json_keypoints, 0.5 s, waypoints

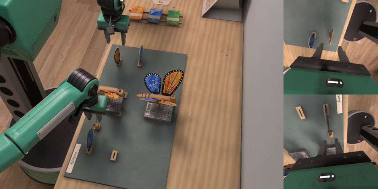R 412 -261 91, 0 9 -100, -100 -7 0, 26. L 391 64 147, 0 6 -100, -100 -6 0, 50. Camera 739 -798 1015, -17 58 -80, 97 26 -1
{"right": {"points": [412.5, -272.1, 210.1, 435.3, -259.5, 90.7, 389.0, -262.7, 90.5]}, "left": {"points": [391.6, 57.3, 266.8, 356.1, 62.2, 147.0, 426.4, 66.8, 147.1]}}

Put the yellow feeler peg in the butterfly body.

{"right": {"points": [410.3, -271.7, 203.1, 431.3, -259.8, 83.7, 389.0, -262.5, 83.5]}, "left": {"points": [391.3, 57.1, 266.9, 355.8, 62.0, 147.0, 426.1, 66.6, 147.1]}}
